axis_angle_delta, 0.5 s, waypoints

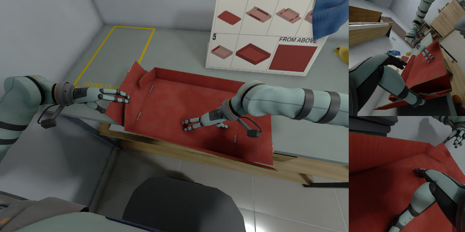R 394 -38 775, 1 0 -100, -18 98 0, 81, tips 11 -32 88, 23 117 86, -4 125 89. L 374 262 884, 17 -48 -86, -29 81 -51, 81, tips 14 7 103, 18 -90 104, 3 -89 106. Base. Head 12 48. Camera 195 17 1237, 44 14 -89, 20 -98 -5

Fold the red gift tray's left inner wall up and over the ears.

right position: 0.1 -0.1 -0.9; rotation: -0.55 0.40 -0.73 1.4; gripper: 8.0; thumb: 0.1 0.1 0.1; index: 0.0 0.0 0.0; middle: -0.4 -1.5 1.1
left position: 0.3 -2.7 1.6; rotation: -0.77 0.52 -0.36 0.1; thumb: 0.0 -0.1 0.0; index: 0.0 -0.1 -0.1; middle: 0.0 0.0 0.0
base: 0.0 0.0 0.0
head: -0.2 0.0
